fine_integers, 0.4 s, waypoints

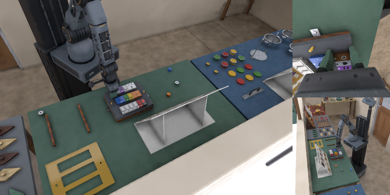R 336 -50 61, 0 1 -100, -91 42 0, 44. Base. Camera 878 -543 919, -33 53 -78, 80 59 6
33597,-5022,6119,-16930,26385,26,4386,0,0,0

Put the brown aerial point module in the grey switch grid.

33695,-5115,5966,-16795,26461,22,6386,6,0,0
